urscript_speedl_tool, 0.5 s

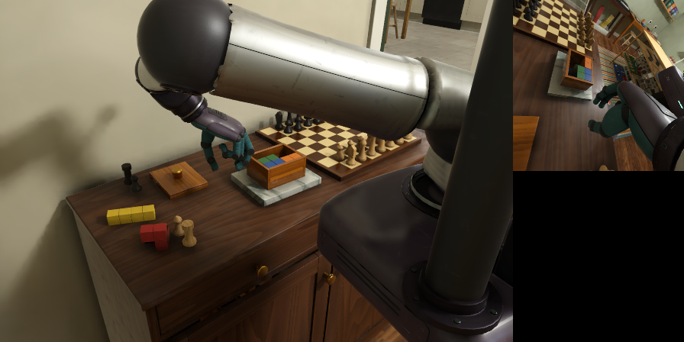R -64 424 751, 1 100 0, 99 -1 17, 33, tips 15 23 124, 24 71 125, 7 71 125, -10 40 66, -21 39 60. Base. Camera 537, 0 51 86, 100 1 0

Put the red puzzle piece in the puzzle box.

speedl(in_tool([-0.046, -0.077, -0.003, 0.01, 0.02, -0.70]), a=5)
rq_move(163)
set_thumb([0.000, -0.003, 0.000])
set_index([0.000, 0.000, 0.000])
set_middle([0.000, 0.000, 0.000])
set_ring([0.000, 0.000, 0.000])
set_little([0.000, 0.000, 0.000])
set_base([0.000, 0.000, 0.000])
